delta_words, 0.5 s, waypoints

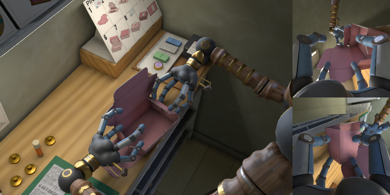R 122 1109 901, -55 56 -62, -79 -59 18, 100, tips 0 -60 179, 60 0 178, 0 60 178, -59 0 179. L -23 1053 733, 66 1 75, 53 71 -47, 128, tips 0 73 179, 73 0 179, 0 -74 179, -72 -3 179. Base. Camera 1983, 3 77 64, 100 -4 0

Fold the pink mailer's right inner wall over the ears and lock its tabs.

R left 1 down 1 open 1t500500500i500499500m500500500r500500500 L right 4 down 11 away 2 tipnear 4 tipleft 3 close 73t500469495i459500492m500542492r539503492 B500500500
